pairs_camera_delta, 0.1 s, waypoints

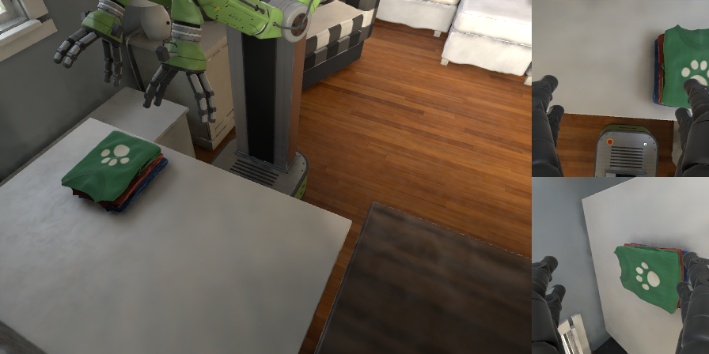R -453 -273 873, -39 91 11, 36 4 93, 126, tips 18 -74 146, 18 74 147, -18 74 147, -18 -74 146. L -196 -152 770, -19 90 40, -91 -31 26, 126, tips 18 74 147, 18 -74 147, -18 -74 146, -18 74 147. Base. Camera 1490, 0 -65 -76

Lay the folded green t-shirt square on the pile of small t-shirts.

done
